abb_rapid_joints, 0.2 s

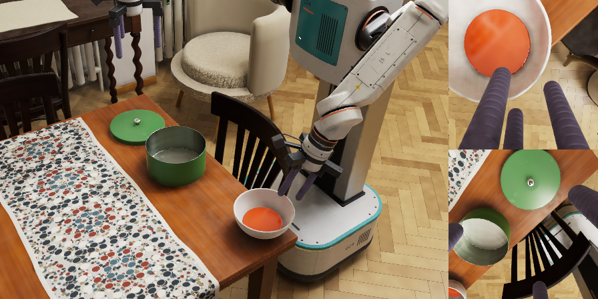R joints 145 -3 11 67 24 -93 39, 695 -145 304, 0 0 -100, 0 -100 0, 116. L joints 161 32 -10 118 -17 -27 -28, 557 372 98, 30 -17 -94, -51 -86 -1, 40. Torso joints 630. Camera 1237 976 937, -48 -61 -63, -81 59 4
T_ROB_R: MoveAbsJ [144.7,-2.7,10.5,67.1,23.6,-92.7,38.7], vmax, fine, tool0;
T_ROB_R: g_MoveTo 116.0;
T_ROB_L: MoveAbsJ [160.9,31.9,-10.2,118.4,-17.3,-27.5,-27.5], vmax, fine, tool0;
T_ROB_L: g_MoveTo 39.9;
Set_torso [630.0];

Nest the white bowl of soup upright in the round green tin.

T_ROB_R: MoveAbsJ [144.8,-2.7,10.6,67.3,23.6,-92.7,38.7], vmax, fine, tool0;
T_ROB_L: MoveAbsJ [156.1,31.9,-8.7,117.5,-18.6,-23.3,-28.2], vmax, fine, tool0;
